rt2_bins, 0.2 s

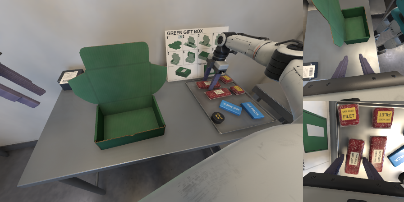R 500 -613 26, 0 0 -100, -94 35 0, 74. L 542 168 227, -9 -42 -91, -98 21 0, 44. Base. Head -27 47. Camera 141 -36 493, 61 -31 -73, -46 -89 0

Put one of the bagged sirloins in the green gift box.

0 128 128 127 128 128 128 154 128 128 128 128 128 128 167 128 128 128 128 128
